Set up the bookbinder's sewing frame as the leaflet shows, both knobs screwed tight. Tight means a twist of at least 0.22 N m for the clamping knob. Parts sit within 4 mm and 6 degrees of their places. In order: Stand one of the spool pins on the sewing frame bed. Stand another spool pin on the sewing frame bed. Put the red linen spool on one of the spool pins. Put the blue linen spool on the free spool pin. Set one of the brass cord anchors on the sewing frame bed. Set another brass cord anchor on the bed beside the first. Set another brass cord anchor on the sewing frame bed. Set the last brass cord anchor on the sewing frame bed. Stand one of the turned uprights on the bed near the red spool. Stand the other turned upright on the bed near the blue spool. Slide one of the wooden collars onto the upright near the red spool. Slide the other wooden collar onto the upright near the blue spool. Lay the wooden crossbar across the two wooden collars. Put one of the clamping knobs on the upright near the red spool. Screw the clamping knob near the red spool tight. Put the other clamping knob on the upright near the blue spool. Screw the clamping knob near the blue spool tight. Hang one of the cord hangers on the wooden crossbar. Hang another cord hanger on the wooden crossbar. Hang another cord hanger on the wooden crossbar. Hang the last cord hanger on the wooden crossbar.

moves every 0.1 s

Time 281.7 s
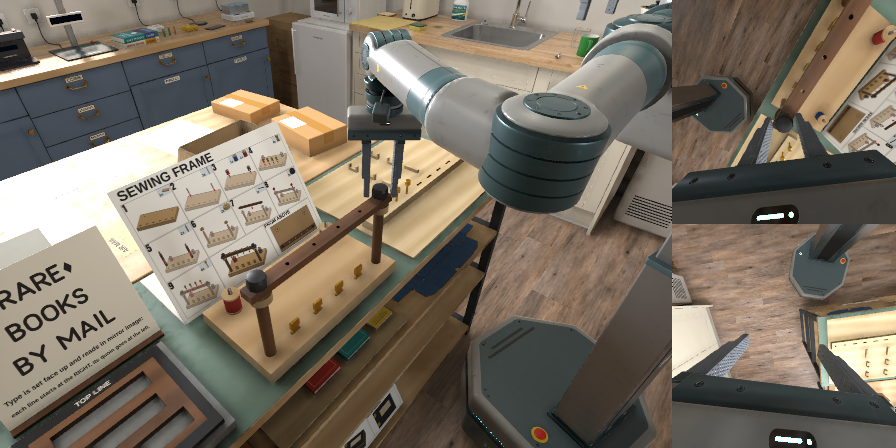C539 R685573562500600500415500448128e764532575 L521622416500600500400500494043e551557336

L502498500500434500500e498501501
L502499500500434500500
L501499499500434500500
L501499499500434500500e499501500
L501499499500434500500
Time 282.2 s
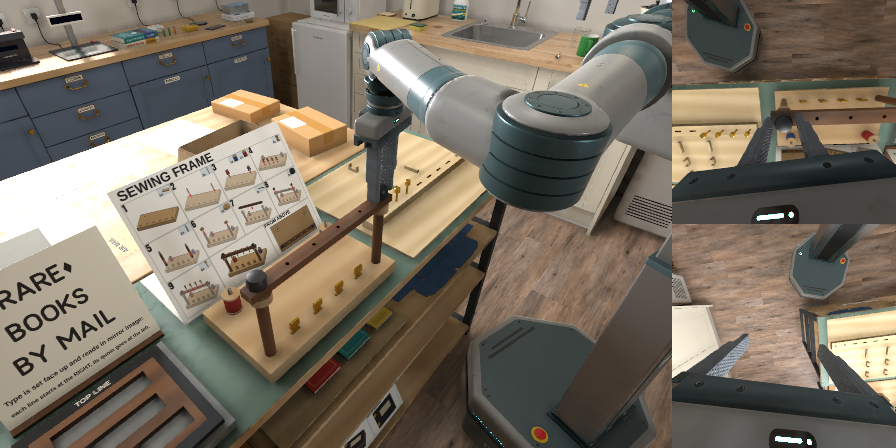C539 R685573562500600500415500448128e764532575 L521622416500600500450500413043e551557336

L501499500500434500500
L501499500500434500500e499499500
L502499500500434500500
L502499500500433500500e499501500
L501499499500433500500
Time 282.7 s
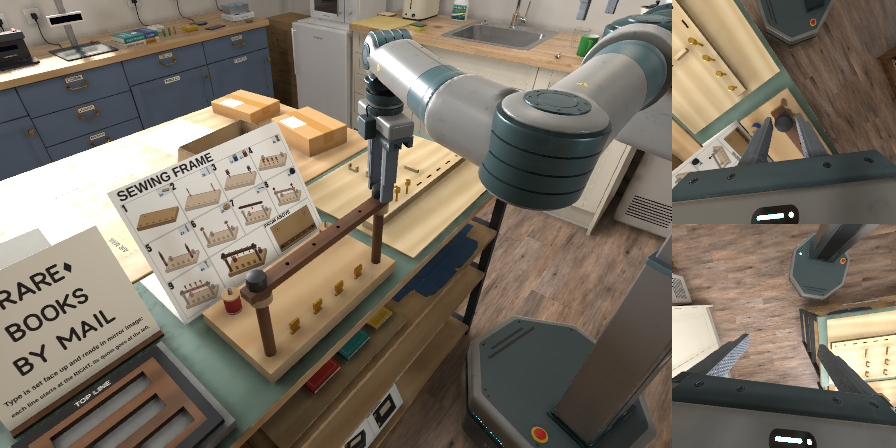C539 R685572562500600500415500448128e764532575 L521622416500600500546500411043e551556336

L501499499501434500500e500502500
L501499499500436500500
L501499500500442500500
L501499500500452500500
L501499500500469500500
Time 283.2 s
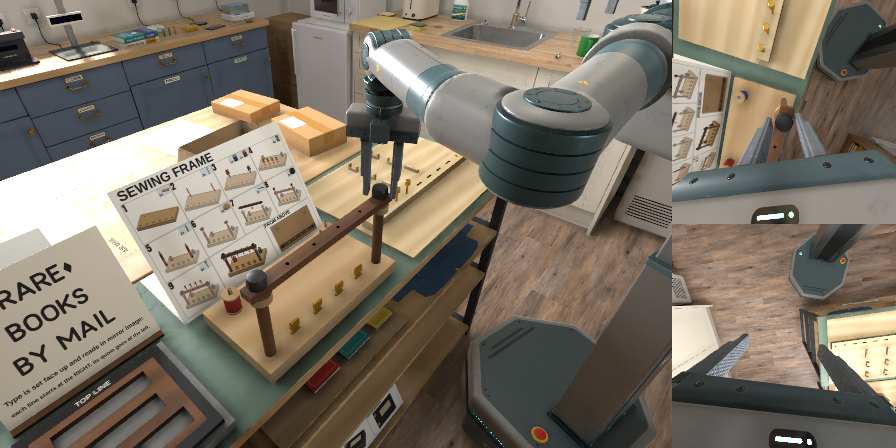C539 R685573562500600500415500448128e764532575 L521622416500600500597500477043e551556336

hold
hold
L502499499500499501460
L502499499500500501460e500505499
L501499499500500500466e499504501
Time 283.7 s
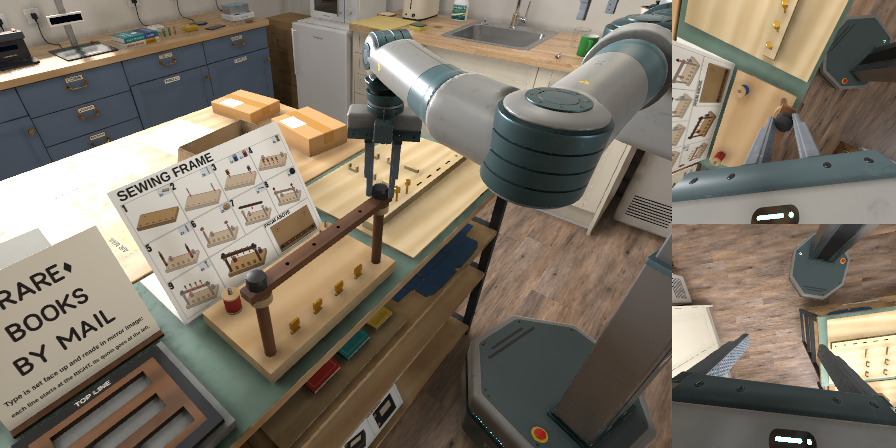C539 R685573562500600500415500448128e764532575 L521622416500600500599500485032e551556336

L501499500
L501499500500503500500
L501499500500514500500
L502499500500529500500
L502499499500545500500e500501499
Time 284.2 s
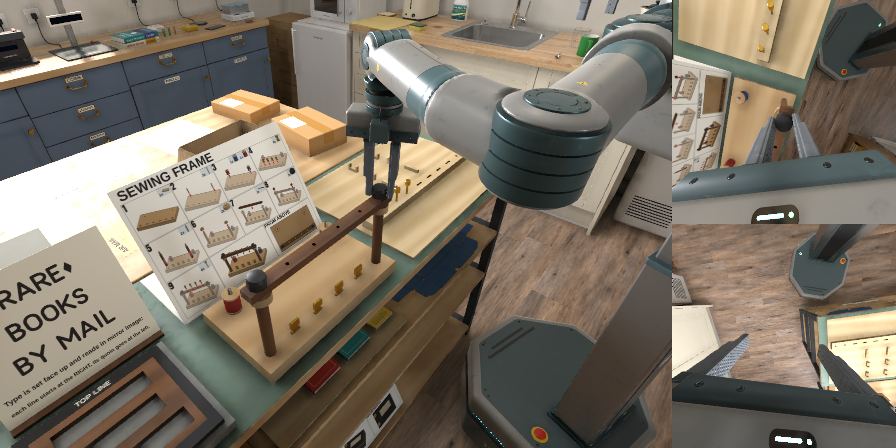C539 R685573562500600500415500448128e764532575 L521622416500600500596500470032e551556336

L502499499501556500500
L501499499500563500500e499504500
L501499500500565500500
L502499500500566500500
L502499500500566500500e498499502
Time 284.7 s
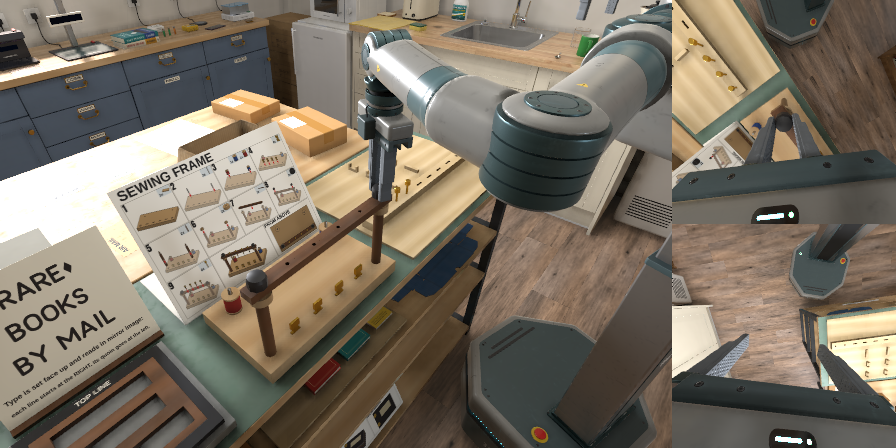C539 R685572562500600500415500448128e764532575 L521622416500600500526500404032e551556336

L502499500500566500500
L502499499500566500500e498503502
L502499499500567500500
L502499499500567500500
L502499499500566500500e498501502
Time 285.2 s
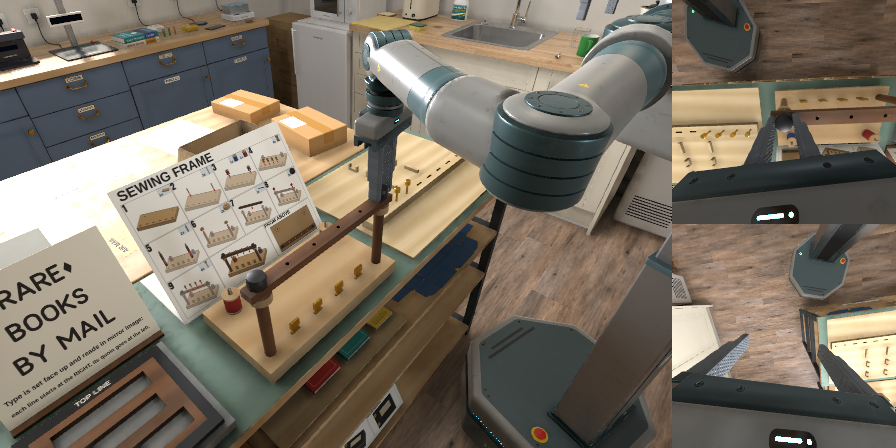C539 R685572562500600500415500448128e764532575 L521623416500600500433500425032e551556336

L501499499500566500500
L501499499499566500500e497503502
L501499499499566500500
L501499499499566500500
L501499499500566500500e497501503
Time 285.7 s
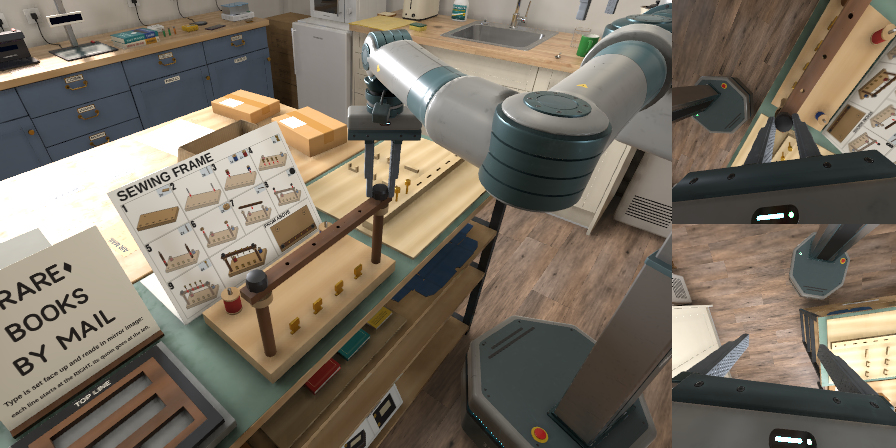C539 R685572562500600500415500448128e764532575 L521623416500600500401500514032e551557336

L501499499500566500500
L501499499500566500500e498502502
L501499499500567500500
L501499499500567500500e498502501
L501499499500566500500
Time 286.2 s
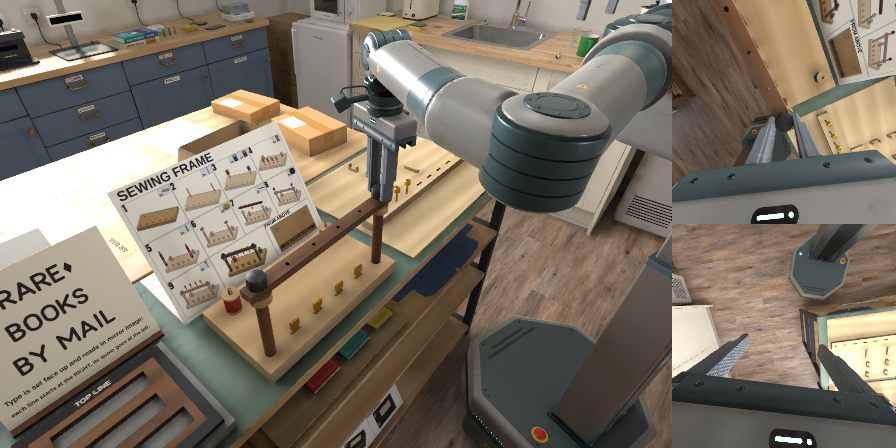C539 R685573562500600500415500448128e764532575 L521623416500600500458500591032e551557336

L502499499500566500500e498502501
L502499500500566500500
L502499500500566501500e498501502
L501499500500566500500
L501499499500565500500e499501500
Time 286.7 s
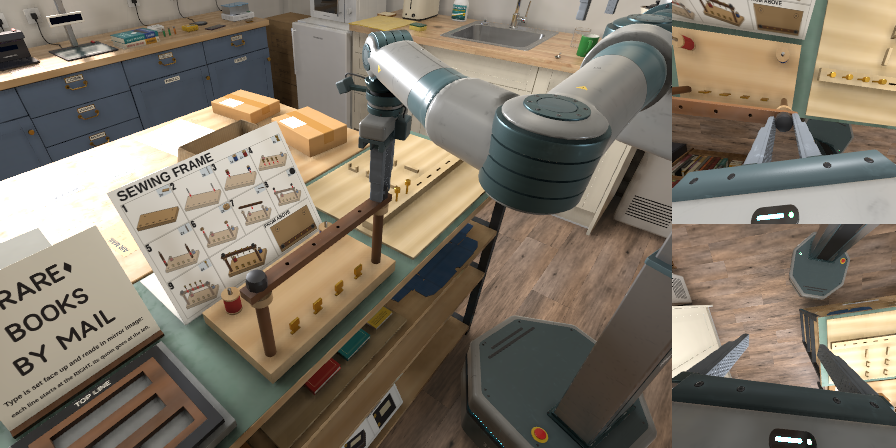C539 R685573562500600500415500448128e764532575 L521623416500600500553500585032e551557336

L501499499500558500500
L502499499500548500500
L502499500500531500500
hold
hold
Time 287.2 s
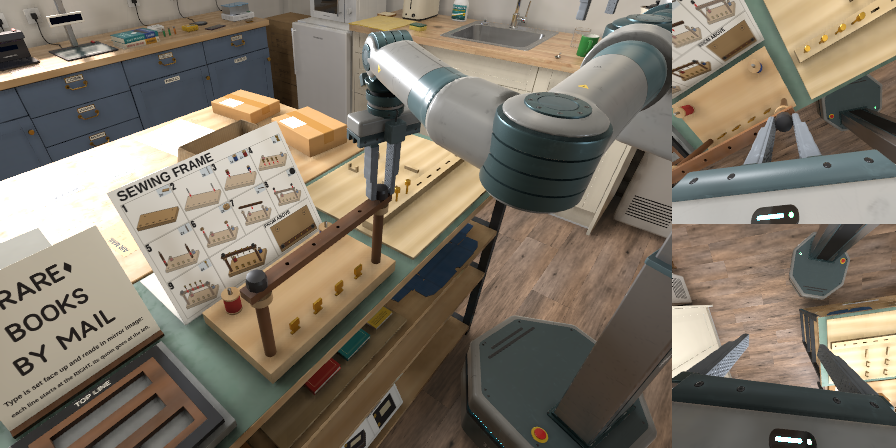C539 R685572562500600500415500448128e764532575 L521623416500600500589500546032e551557336

hold
hold
L501499499500500500515
L501499499500500500511
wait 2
L502499500500498500500e498503501
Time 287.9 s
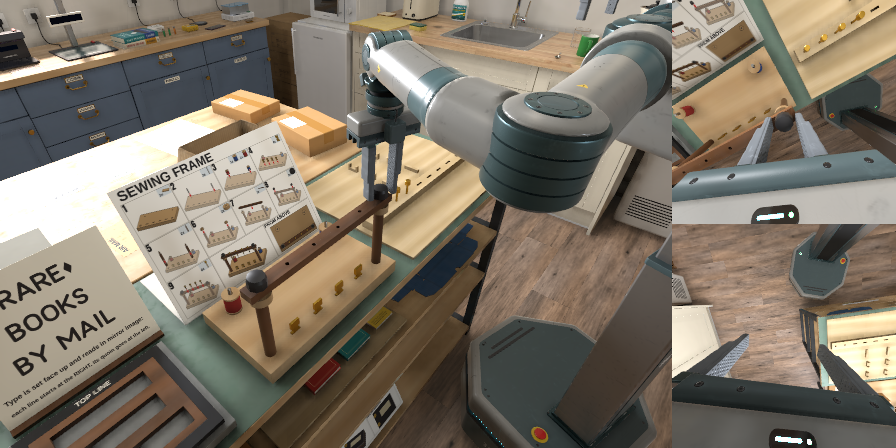C539 R685572562500600500415500448128e764532575 L521623416500600500589500545043e551557336

L501499500500486500500e499503500
L501499500500472500500
L501499499500455500500e498501501
L501499499500444500500
L501499499500437501500e498501501
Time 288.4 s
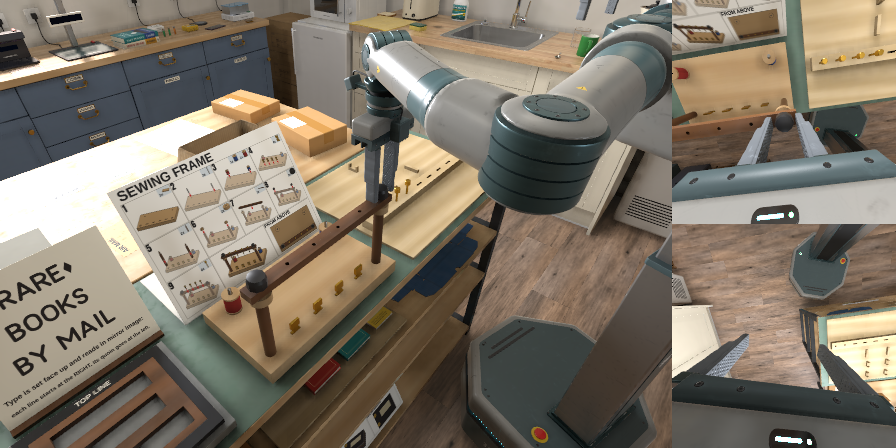C539 R685573562500600500415500448128e764532575 L521623416500600500560500580043e551557336

L502499499500435500500
L502499500500434500500
L501499499500434500500e498500501
L501499500500434500500
L501499499500434500500e498502502
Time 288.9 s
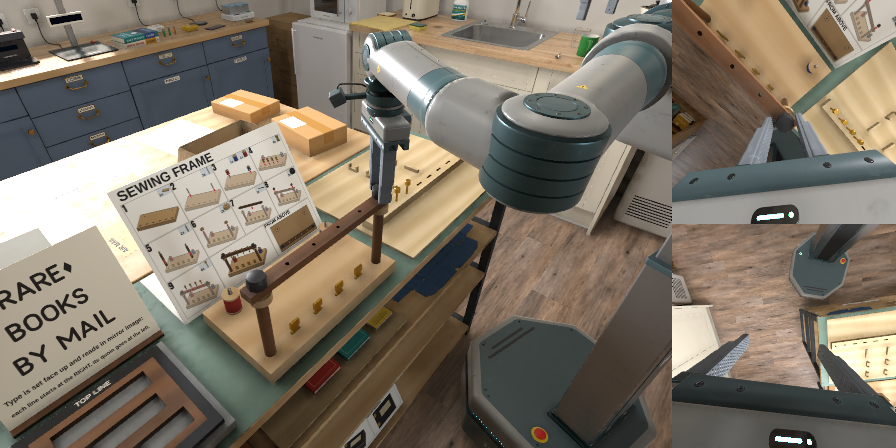C539 R685573562500600500415500448128e764532575 L521623416500600500467500594043e551557336

L501499500500434500500
L501499499500434500500e498501502
L501499500500434500500
L502499500500434500500
L502499500500434500500e498501501
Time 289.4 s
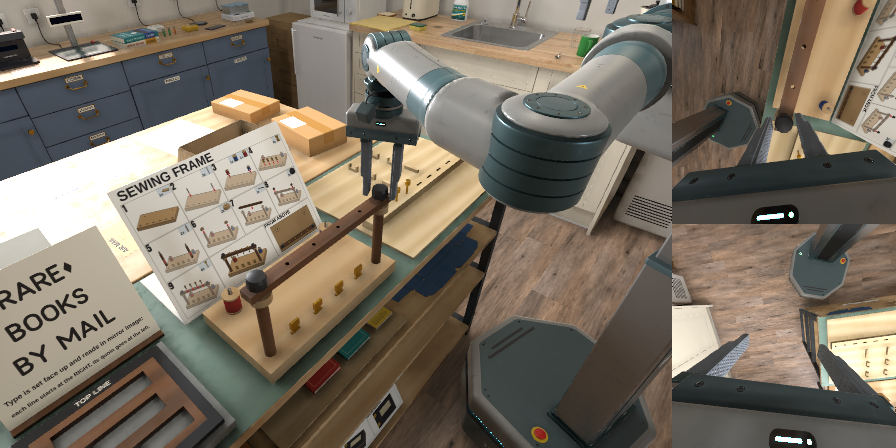C539 R685573562500600500415500448128e764532575 L521623416500600500406500533043e551557336

L502499499500434500500
L501499499500434500500
L501498499500434500500e498500502
L501498500500434500500
L502499500500434500500
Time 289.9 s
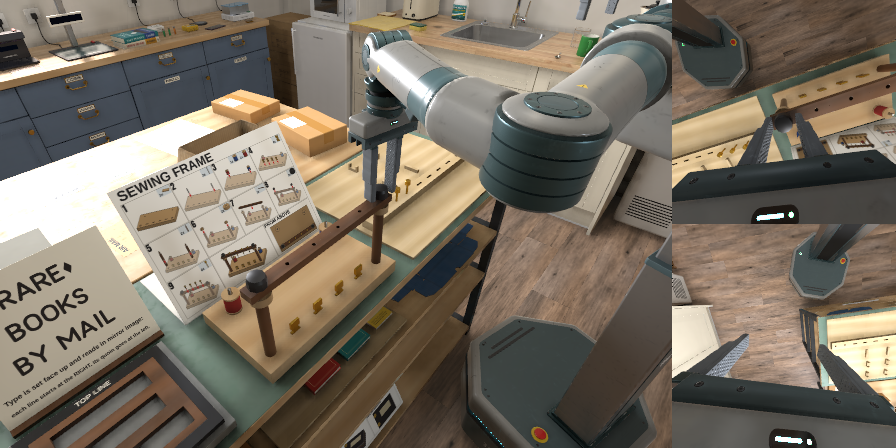C539 R685572562500600500415500448128e764532575 L521623416500600500427500432043e551557336

L502499500500434500500e499499500
L502499500500434500500
L501499500500434500500e498503501
L501499499500434500500
L501499499501434500500
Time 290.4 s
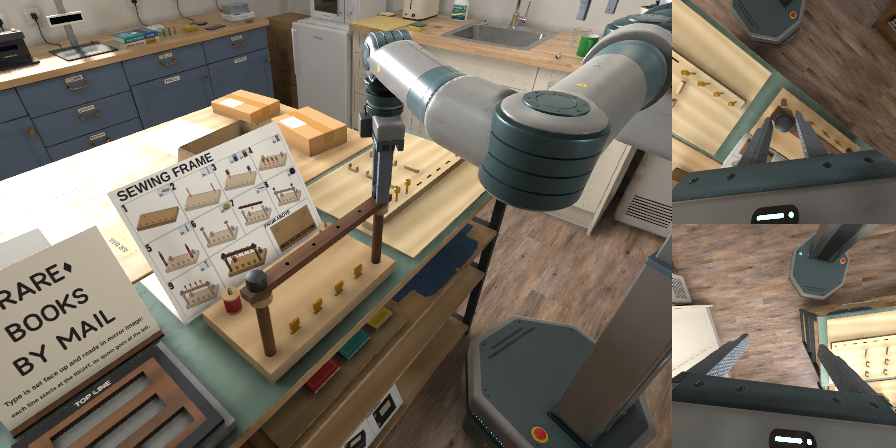C539 R685573562500600500415500448128e764532575 L521623416500600500517500401043e551557336

L501499499501434500500e500501500
L501499500500434500500
L501499500500435500500
L501499500500442500500e499499500
L501499499500452500500
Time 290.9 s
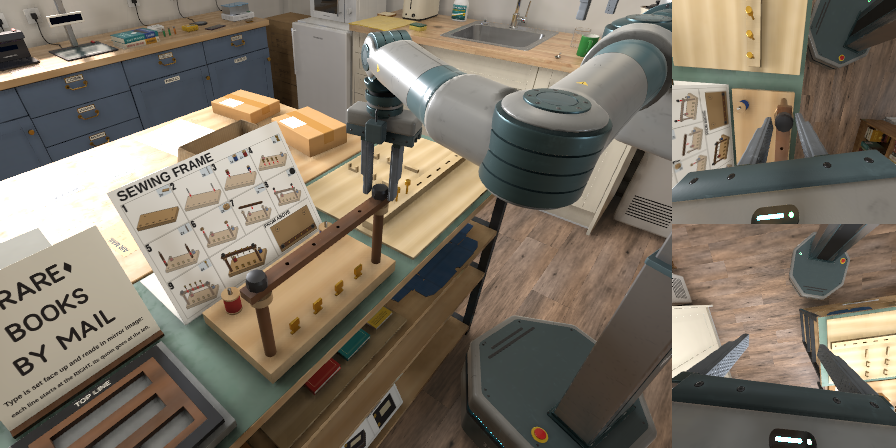C539 R685572562500600500415500448128e764532575 L521623416500600500591500458043e551556336

L502498499500469500500
hold
hold
L501499500500499500460
L501499500500500500460
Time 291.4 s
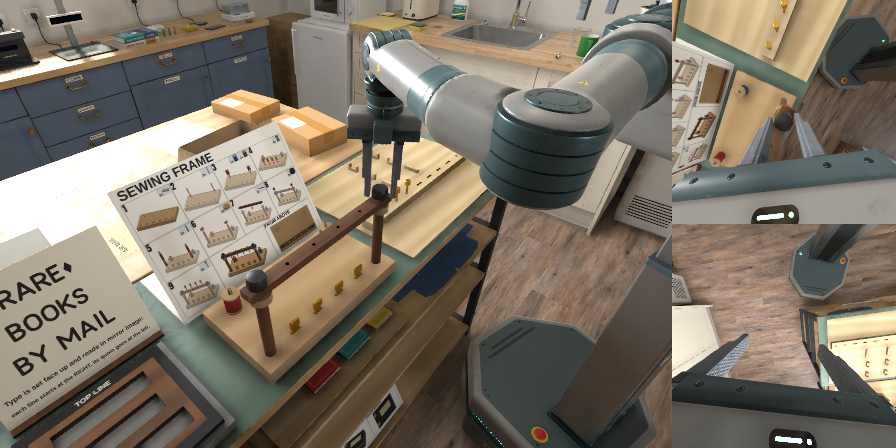C539 R685572562500600500415500448128e764532575 L521623415500600500599500484033e551556336

L501499500500500500490
L501499500501500501490
L501499500501503501490
L501499500501514501500
L501499500500529500500e498504501
